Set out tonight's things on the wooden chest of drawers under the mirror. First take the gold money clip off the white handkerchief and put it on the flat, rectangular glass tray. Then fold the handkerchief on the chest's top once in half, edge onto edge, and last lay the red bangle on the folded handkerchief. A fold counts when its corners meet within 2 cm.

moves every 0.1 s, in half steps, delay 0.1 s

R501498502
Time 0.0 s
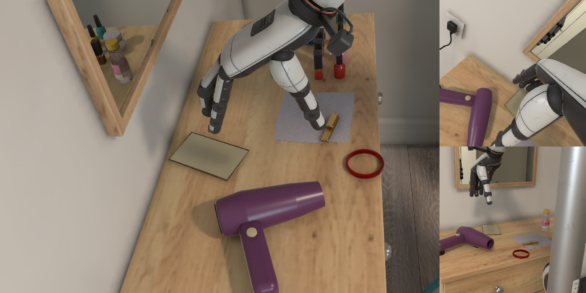C545 R492639393501600500402501519136t521485675i530648677m506649678r482650673l460647646e627579373

Ri499500500m500498500
Ri497500500m500473498r500485502l500497502
Ri494500500m501437479r501441491l502469509
Ri493500499m502424446r502417458l509424494
Rm503447440r503432425l510415454
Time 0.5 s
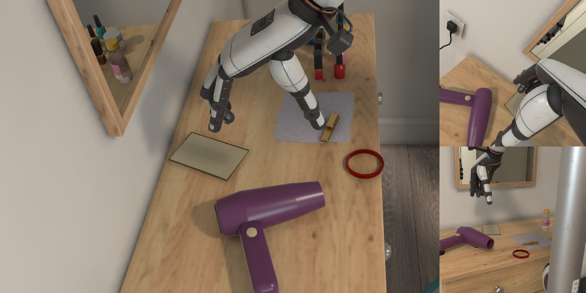C545 R492638393501600500402501519125t521485675i526648677m506614673r482624674l461637651e627579373

Rm502479459r502471436l506448436
R502500499m501496485r501495468l501487452
Rm500499492r501500493l500502483
Ri500501500m500500494r501500497l501502492
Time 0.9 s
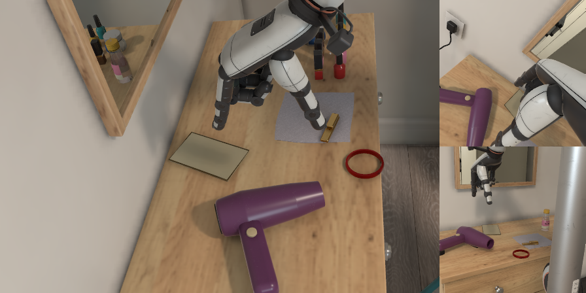C545 R492638393501600500402501519097t521484675i522643678m509562612r485557596l469553592e627579373

R504500505t500506501i500496500m500500495r500501498
R507504509500502500500t500511501i500490500
R511506514t500514501i500488500
R515510516500504500500t500513500i500489500
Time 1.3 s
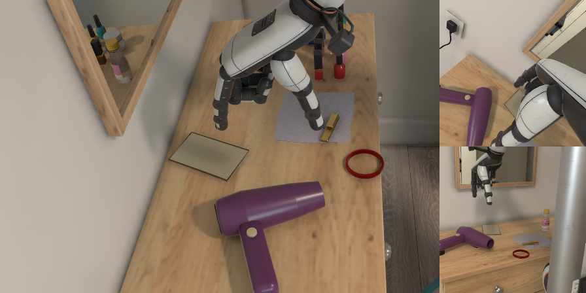C545 R493639394501600500402501519087t522491676i522637678m509562606r486557594l470555585e628579373

R519512521500504500500t500512500i500488500
R521514527500506500500t500512500i500488500
R526518533500506500500t500512500i500489500
R528520536500506500500t500511500i500488494
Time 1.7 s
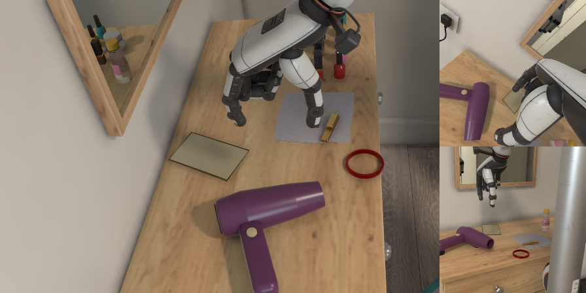C545 R496642398501600500403501522063t522507677i522621678m509562605r486557594l470555585e630579372

R531522537500508500500t500509498i500488487
R532520538500508500500t500509493i501488480
R532522538502508499500t500510485i502490485
R531524539502508499500t500507486i501497492
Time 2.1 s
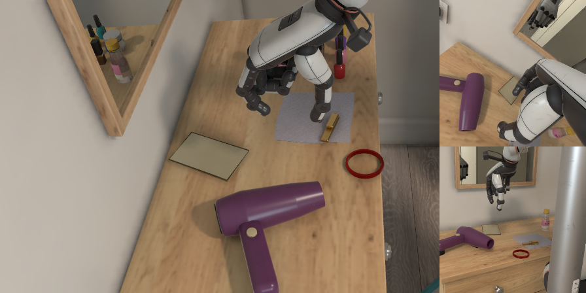C545 R503646406500600499404500528040t522521674i522604664m509562605r486557594l470555585e634579370

R530524538502510499500t500504490i500497498
R530524538502510499500t501506492i500497500
R531526537503510500500t501505494
R531528537503510500500
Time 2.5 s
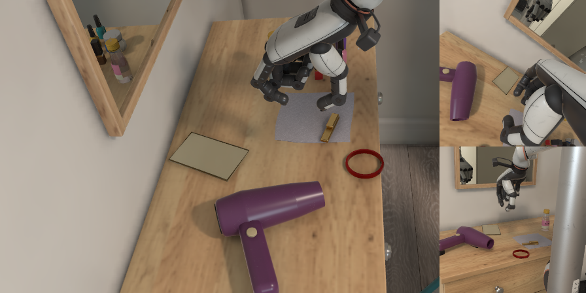C545 R509652415500600499406501534028t522531658i524598656m509562605r486557594l470555585e636580368

R530530535500508500500t501502499
R527532535t501502500
R526534533502502499500
R526534533t500502500
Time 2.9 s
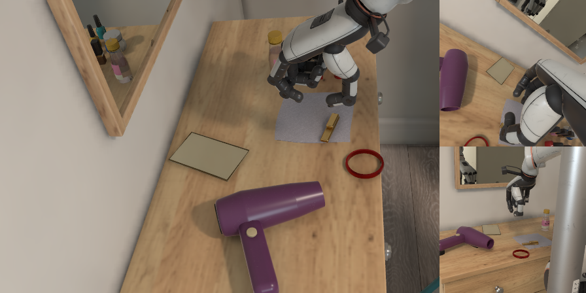C545 R515659423500600499408500539023t524535654i524596656m509562605r486557594l470555585e638580366

R526536533502502499500
R526538530
R525538529502502499500
R521536527
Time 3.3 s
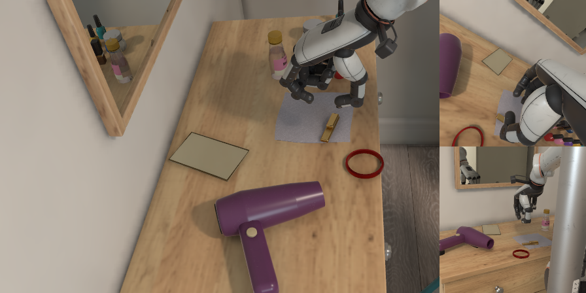C545 R521667430500600499408500540021t524536655i524596656m509562605r486557594l470555585e636580365

R519532524501502502500
R518530519
R515524516500502500500
R511520514
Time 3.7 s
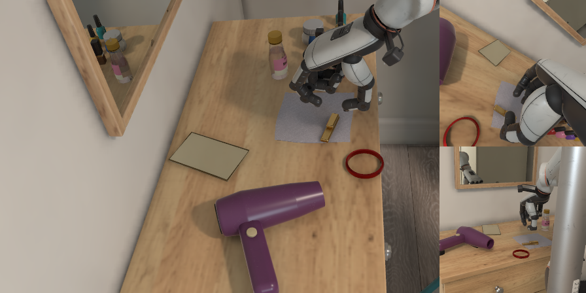C545 R525674435500600500409500541021t524536655i524596656m509562605r486557594l470555585e634580364

R509516511502502499500
R505510506
R504506505
hold
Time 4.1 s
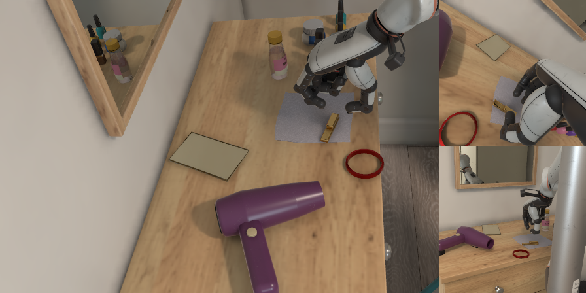C545 R527678437500600500409500542021t524536655i524596656m509562605r486557594l470555585e633580365

hold
hold
R500502513500502500500
R498508530500504500500
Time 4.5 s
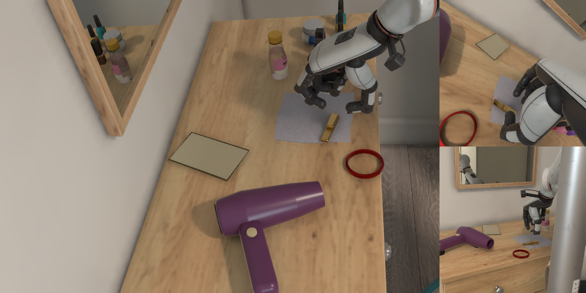C545 R527678438500600500409500542021t524536655i524596656m509562605r486557594l470555585e633579365

R495524539500506500500
R495540539
R499552524501504502500
R500558510501502502500
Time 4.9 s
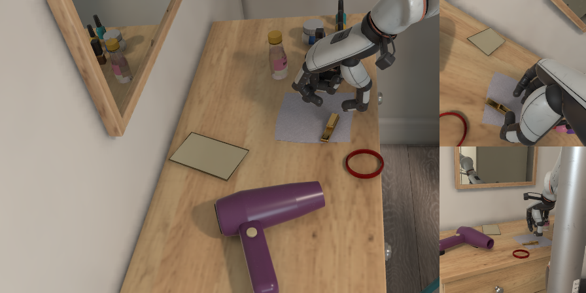C545 R526683445501600499411501545021t524536655i524596656m509562605r486557594l470555585e627579370

R502548499
R502534499
R502514499
R502504499
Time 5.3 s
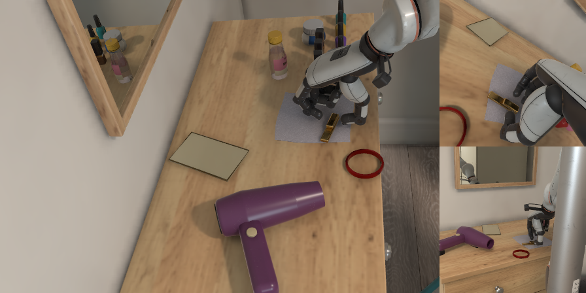C545 R526694446500600500411500546021t524537654i524596656m509562605r486557594l470555585e623578374

hold
hold
hold
R500504500
R500508500
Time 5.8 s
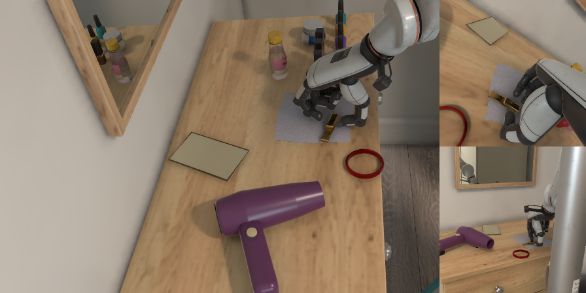C545 R526694446500600500411500546021t524537654i524596656m509562605r486557594l470555585e623578374

R500510500
R500510500
R502510499
R502498499
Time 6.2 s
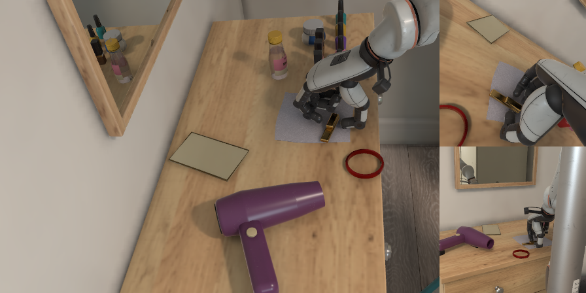C545 R526696446500600500411500546021t524537654i524596656m509562605r486557594l470555585e621578375

hold
hold
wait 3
R502498499
R502496499t500502500i500497500
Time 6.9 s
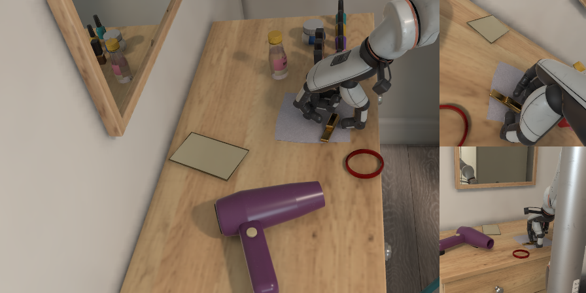C545 R526696446500600500411500546021t524537654i524596656m509562605r486557594l470555585e622578375

R500496500t501504500i501495500
Rt501504500i501495500
Rt501503500i501495500
Rt500502500i500495500
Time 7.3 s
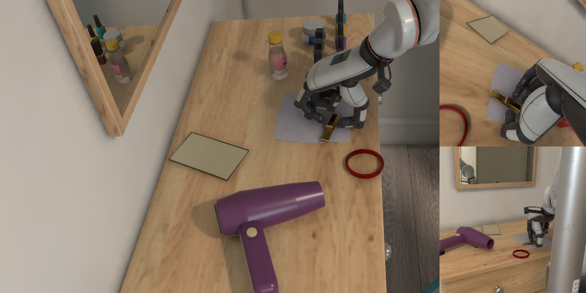C545 R526696446500600500411500546016t524540654i525592657m509562605r486557594l470555585e622578375

Rt500502500i500495500
Rt499503500i500495500
Rt500503500i501495500
Rt500504500i501495500
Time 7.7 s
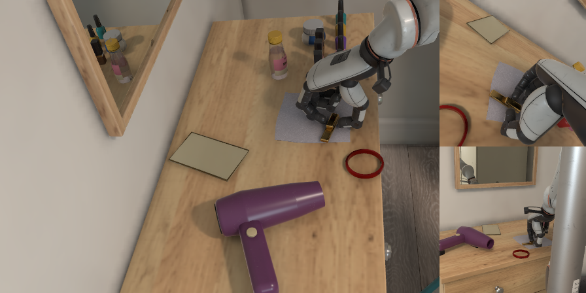C545 R526696446500600500411500546010t524543655i525587657m509561605r486557594l470555585e622578375

Rt500504500i500494500
Rt500504500i500494500
Rt500499500i500499499
Rt501502499i501497498m500500499r500500499l500500499
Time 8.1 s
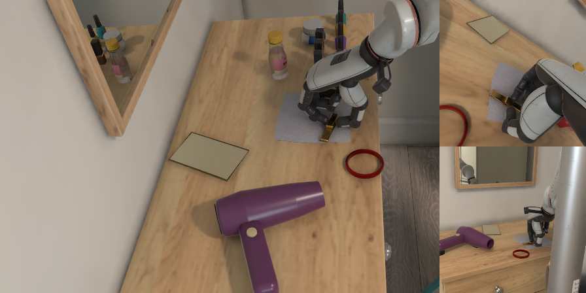C545 R526696446500600500411500546003t524547655i525581658m509561605r486557594l470555585e622578375

Rt501505497i501495496m500500496r500500496l501500496
Rt501507497i501493497m500500495r500500496
Ri501494497m500500495r500500496l501501496
Rt500508497i501492497m500500495r500500496l501501496
